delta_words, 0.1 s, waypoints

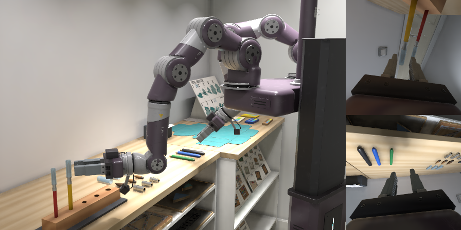R 119 414 1559, -69 71 11, -16 0 -99, 36. L -269 365 1027, -97 1 -25, 25 0 -97, 34. Base. Camera 1396, 0 20 98, 100 0 0

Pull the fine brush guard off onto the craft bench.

R right 0 tipaway 0 L left 14 near 2 tipright 1 B501500500
